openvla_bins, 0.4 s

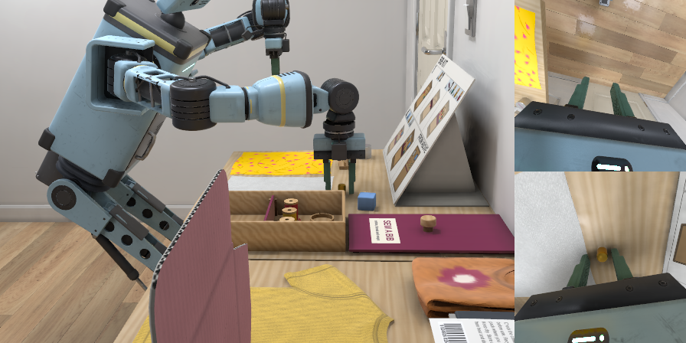R 185 37 1381, 5 95 29, 99 -1 -14, 40. L 58 -291 1904, 5 95 29, 10 -30 95, 40. Base. Camera 467, -5 -95 -29

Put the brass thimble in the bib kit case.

128 128 128 128 128 128 0 128 128 128 128 128 128 93 128 128 128
